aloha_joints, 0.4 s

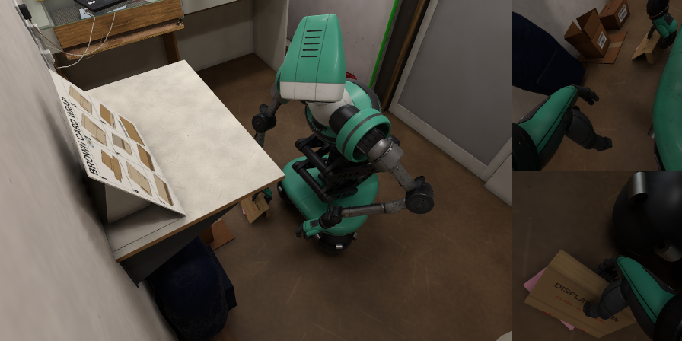R joints 54 21 -109 41 68 -26 -130, 323 -234 71, 47 -5 -88, -88 11 -47, 66, tips 15 8 124, 21 89 125, 4 89 125, -13 87 122, -27 84 110. L joints -10 51 -26 117 3 -26 20, 304 201 300, -6 6 -100, -82 57 8, 79, tips 15 0 124, 24 -94 125, 6 -94 125, -10 -40 66, -22 -39 60. Torso joints 5. Base. Camera 914 741 1694, -33 -56 -77, -86 51 -1
[-0.170, 0.883, -0.450, 2.034, 0.057, -0.457, 0.355, 0.83, 0.015, 0.000, 0.124, 0.024, -0.094, 0.125, 0.006, -0.094, 0.125, -0.010, -0.040, 0.066, -0.022, -0.039, 0.060, 0.946, 0.359, -1.894, 0.716, 1.192, -0.449, -2.267, 0.69, 0.015, 0.008, 0.124, 0.021, 0.089, 0.125, 0.004, 0.089, 0.125, -0.013, 0.087, 0.122, -0.027, 0.084, 0.110, 0.005, 0.000, 0.000, 0.000]

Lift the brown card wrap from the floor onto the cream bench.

[-0.170, 0.883, -0.450, 2.034, 0.057, -0.457, 0.355, 0.83, 0.015, 0.001, 0.124, 0.024, -0.094, 0.125, 0.006, -0.094, 0.125, -0.010, -0.040, 0.066, -0.021, -0.039, 0.060, 1.002, 0.464, -1.926, 0.931, 1.011, -0.491, -2.052, 0.54, 0.015, 0.016, 0.124, 0.021, 0.082, 0.125, 0.004, 0.082, 0.125, -0.013, 0.085, 0.121, -0.028, 0.083, 0.109, 0.005, 0.000, 0.000, 0.000]
